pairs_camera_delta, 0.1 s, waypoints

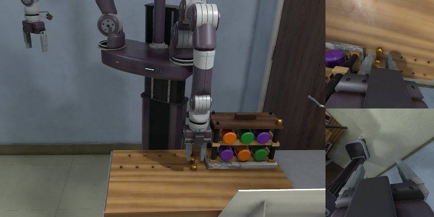R -601 -292 1521, -4 90 44, -89 -23 40, 94. L 120 177 1185, -4 90 44, -100 0 -8, 39. Base. Camera 752, 4 -90 -44

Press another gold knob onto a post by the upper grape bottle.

R: position x=+1 y=+0 z=+0 | L: position x=+0 y=+0 z=+0 rotation rx=+0.0 ry=-0.1 rz=-0.4 | base forward=+0 left=+0 turn_left=-0.1
